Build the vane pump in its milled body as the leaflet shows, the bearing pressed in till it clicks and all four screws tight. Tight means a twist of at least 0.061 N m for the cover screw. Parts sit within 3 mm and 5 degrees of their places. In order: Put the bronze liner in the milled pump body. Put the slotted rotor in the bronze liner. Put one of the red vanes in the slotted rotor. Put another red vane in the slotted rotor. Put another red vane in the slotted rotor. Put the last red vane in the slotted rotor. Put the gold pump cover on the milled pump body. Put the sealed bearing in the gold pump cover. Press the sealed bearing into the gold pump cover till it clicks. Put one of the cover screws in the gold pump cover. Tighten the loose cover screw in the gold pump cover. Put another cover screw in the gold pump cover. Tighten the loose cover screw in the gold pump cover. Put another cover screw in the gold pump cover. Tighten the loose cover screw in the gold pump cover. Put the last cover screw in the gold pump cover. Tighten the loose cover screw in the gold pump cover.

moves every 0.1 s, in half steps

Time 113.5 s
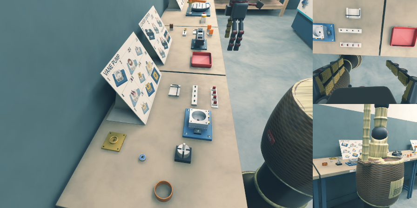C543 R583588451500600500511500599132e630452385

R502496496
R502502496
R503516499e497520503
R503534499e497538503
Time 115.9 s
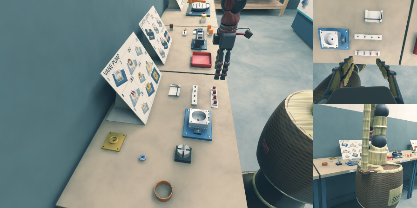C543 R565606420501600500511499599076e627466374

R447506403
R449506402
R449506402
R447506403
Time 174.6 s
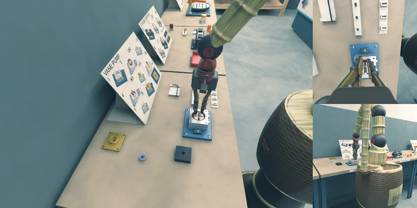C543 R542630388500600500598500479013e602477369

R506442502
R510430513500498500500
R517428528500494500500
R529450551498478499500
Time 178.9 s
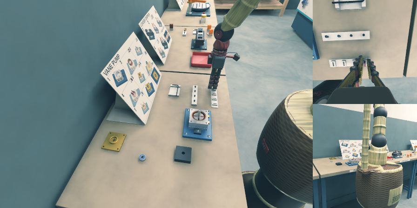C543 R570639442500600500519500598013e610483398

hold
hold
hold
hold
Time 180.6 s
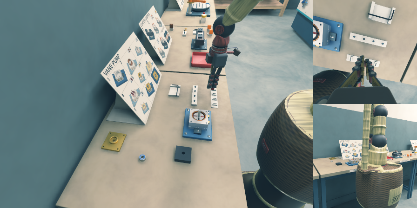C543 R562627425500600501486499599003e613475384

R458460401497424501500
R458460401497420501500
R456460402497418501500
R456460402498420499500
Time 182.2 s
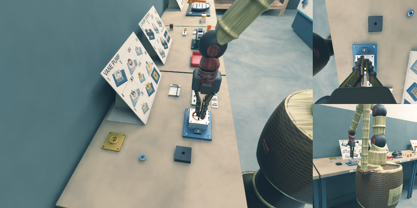C543 R539622374500600500402500518003e607473362

hold
hold
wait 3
R503498503
hold
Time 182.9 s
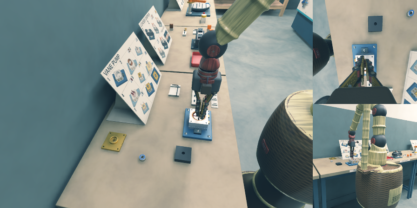C543 R539622374500600500402500518003e607473362

R503498503
hold
hold
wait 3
R503504503500502500500
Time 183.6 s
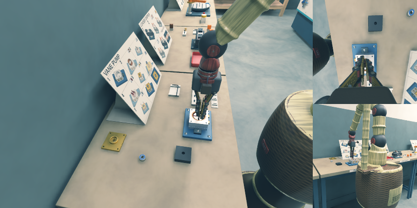C543 R539623374500600500402500518003e607473362

R502514505500506500500
R502520505
R501520503
R502520501
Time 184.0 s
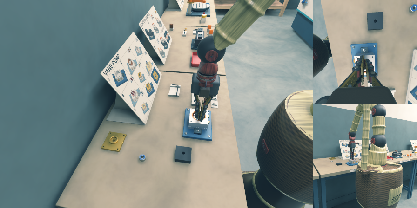C543 R539627375500600500402500521003e604475363

R504520502
R504518502
R502514501
R502506501
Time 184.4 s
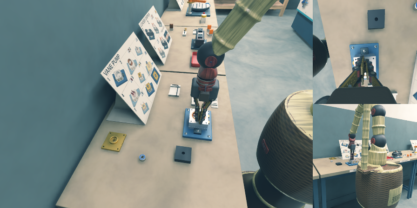C543 R539631375500600500402500521003e601477363

R502500501
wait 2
R502498501500500500510
R502498501500500500507
hold
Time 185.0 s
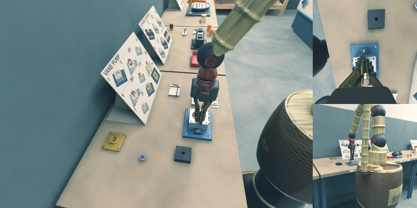C543 R539631375500600500402500521003e601477363

hold
R504498502
hold
hold
hold
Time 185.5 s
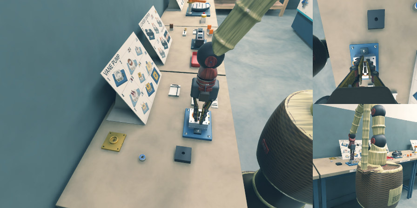C543 R539631375500600500402500521012e601477363

R504496502
R504490502
R502480501
R502470501
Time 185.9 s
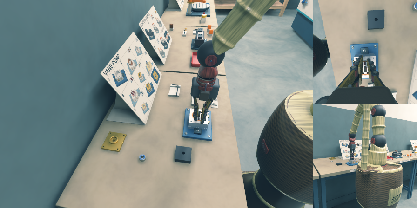C543 R539630375500600500402500521013e602476363

R502468501
R502476501
R502486501
hold
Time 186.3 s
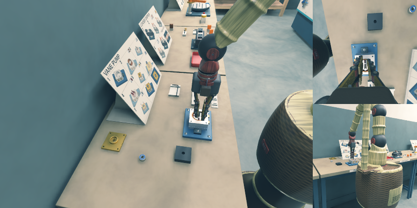C543 R539625375500600500402500521013e605474363

hold
hold
hold
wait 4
R502486501
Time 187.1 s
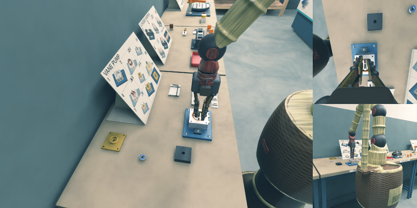C543 R539625375500600500402500521013e605474363

R499474502500502500539
R486460498
R467454495498504499500
R437470490498510499500
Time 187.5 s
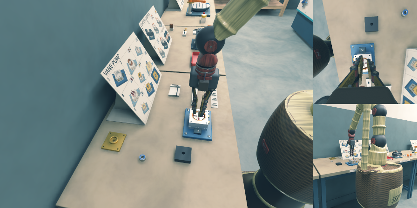C543 R536618374500600500403500523013e607472362

R415496487500518500500
R396514484500526500500
R391516482500530500500
R392516480499534502500
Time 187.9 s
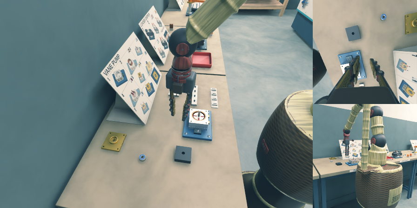C543 R515620371501600500408501539039e592480361

R395516481499536502500
R395516483499536502500
R392518484501538503500
R390518483500538504500
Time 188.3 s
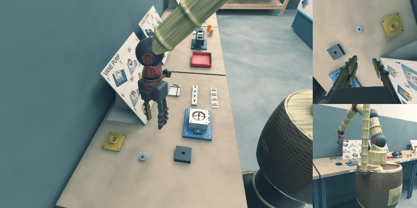C543 R495623367502600500419501559052e575492360

R391518482498536504500
R390516483498534504500
R392516484499532502500
R398516485501528503500
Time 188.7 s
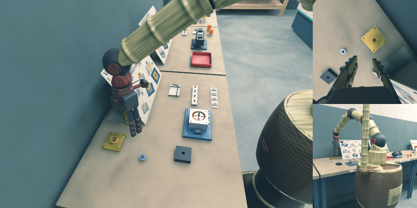C543 R468628362502600500440501580052e560508358

R411516485501522503500
R435522489500516504500
R457526495498510504500
R481524499
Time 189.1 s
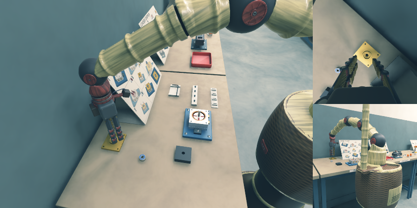C543 R453633360501600500450500586052e550524357

R495516502
hold
hold
R502496501
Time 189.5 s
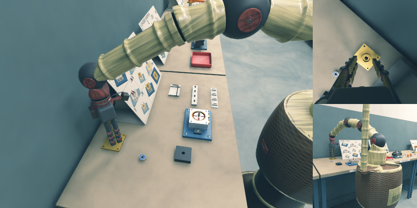C543 R451636360501600500450500587052e549526357

hold
hold
hold
hold
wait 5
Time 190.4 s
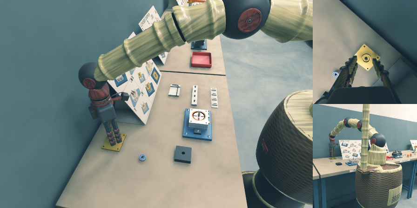C543 R451636359500600500450500587052e549526357

R500502504
R498508506
R497516507
R500522506
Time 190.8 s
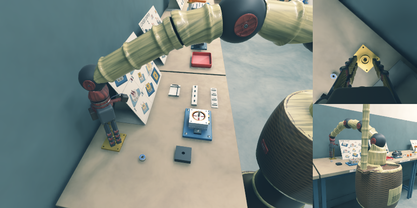C543 R450639360501600500450500587052e548528357

R500518504
R502510501
R504502502
hold
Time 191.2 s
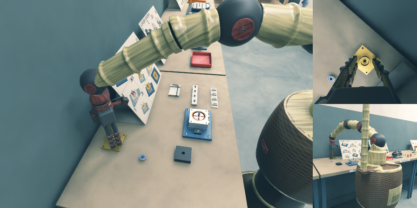C543 R450642360500600500450500587052e548531357

hold
R504496502500500500474
hold
hold
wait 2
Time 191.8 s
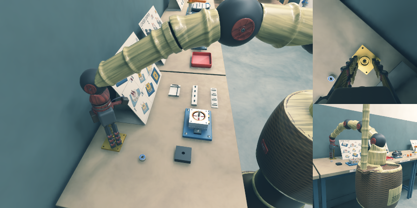C543 R450642360500600500450500587046e548531357

hold
hold
hold
hold
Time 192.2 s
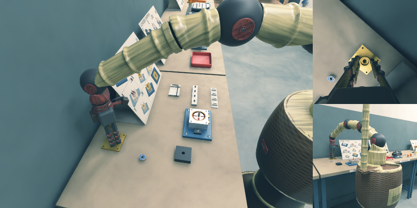C543 R450642360500600500450500587037e548531357

hold
hold
hold
R504486502
R508476501
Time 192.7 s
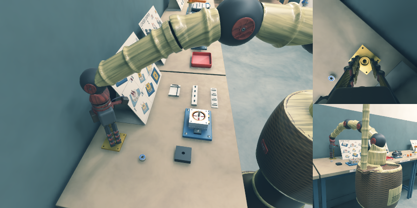C543 R450642360501600500450500587036e548530357

R527464502
R552460504
R578454506
R595452506
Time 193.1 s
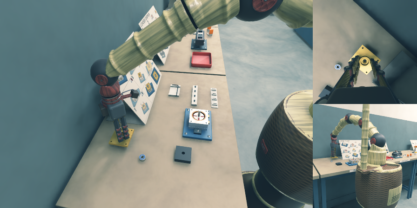C543 R460635361500600500450500587036e555516357

R603454507
R604456510501498498500
R604460514
R605460519
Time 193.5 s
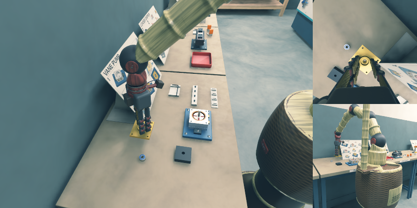C543 R484625363499600500450499586036e570497358

R605462523
R603462527
R604464531
R603466533499498497500
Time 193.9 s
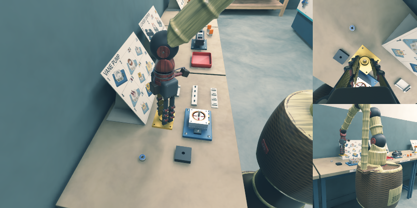C543 R503619368499600500450499586036e586484360

R602468535
R602468537
R601468539
R597472537
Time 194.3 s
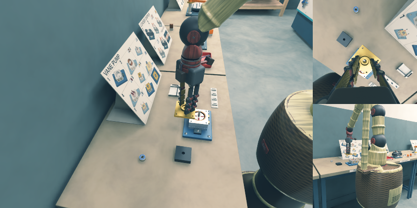C543 R527612376499600499449500586036e603474362

R586484533
R573498527
R548518520
R525532512
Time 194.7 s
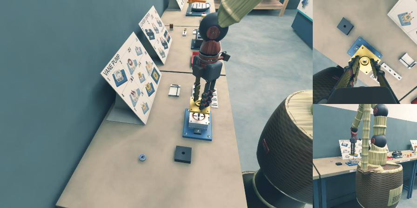C543 R540614381500600499449500586036e613470363

R511532505
R504520502
R504506500
hold
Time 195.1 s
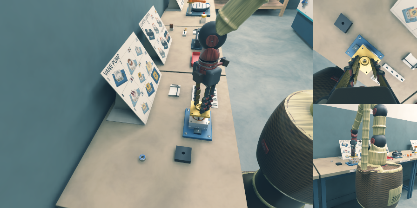C543 R541619381500600500449500586036e610472364

hold
hold
R499496502
hold
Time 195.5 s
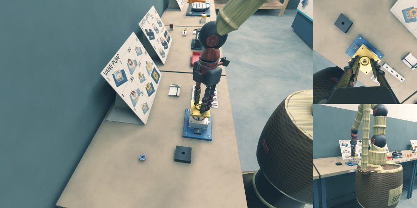C543 R541619381500600500449500586036e610472364

hold
hold
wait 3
R502502501500498500500
R504510502
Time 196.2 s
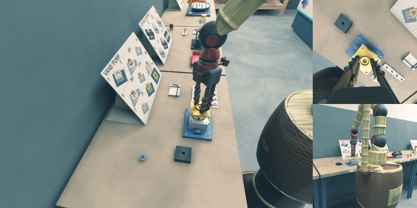C543 R541619381500600500448500586036e610472364

R504518502
R504522502
R502526501
R502526501
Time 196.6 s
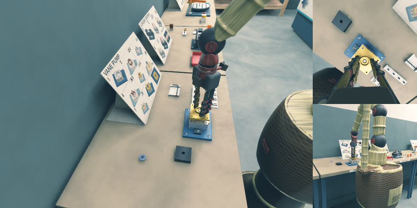C543 R541624382500600500448500585036e606474365

R502522501
R503516499
R504508500
hold
